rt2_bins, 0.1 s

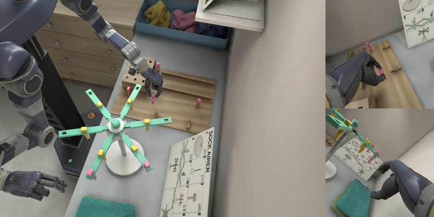R 254 -476 1053, 59 -2 -81, 79 21 57, 70, tips 15 4 125, 24 89 126, 6 89 125, -10 40 66, -21 39 60. L 441 71 896, 4 -33 -94, -99 -11 0, 7, tips 15 -32 124, 15 -62 125, 7 -44 64, -10 -42 58, -21 -41 52. Base. Camera 623 -575 1893, -10 50 -86, 97 25 3

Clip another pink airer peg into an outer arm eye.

0 128 128 128 128 128 128 67 128 128 128 128 128 128 128 128 128 128 128 128 128 128 128 128 128 131 128 128 128 255 128 128 128 128 128 128 128 128 128 128 128 128 128 128 128 128 128 128
